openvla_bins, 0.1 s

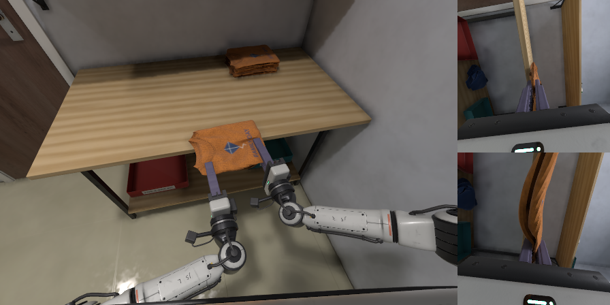R 97 -31 668, -29 -75 59, 0 -62 -79, 8. L -60 48 607, -26 -76 60, 0 -62 -78, 8. Base. Head -3 52. Camera 1294, 0 -62 -78

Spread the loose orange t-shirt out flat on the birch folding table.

128 128 128 129 125 123 10 128 128 128 128 128 128 11 128 128 128 128 128
